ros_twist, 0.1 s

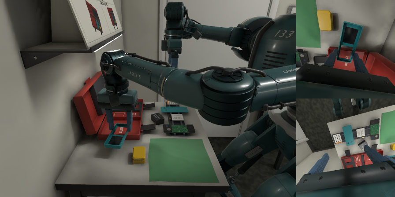R 401 -115 180, 0 0 -100, 0 100 0, 110. L 582 99 54, 0 0 -100, 99 -13 0, 49. Base. Camera 479 592 378, 2 -91 -42, -100 -2 -1

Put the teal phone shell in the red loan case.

right_twist: {linear: {x: 0.000, y: 0.000, z: 0.000}, angular: {x: 0.00, y: 0.00, z: 0.00}}
right_gripper: {position: 0.110}
left_twist: {linear: {x: -0.018, y: -0.063, z: -0.002}, angular: {x: -0.01, y: 0.01, z: -0.66}}
left_gripper: {position: 0.044}
cmd_vel: {linear: {x: 0.000, y: 0.000}, angular: {z: 0.00}}
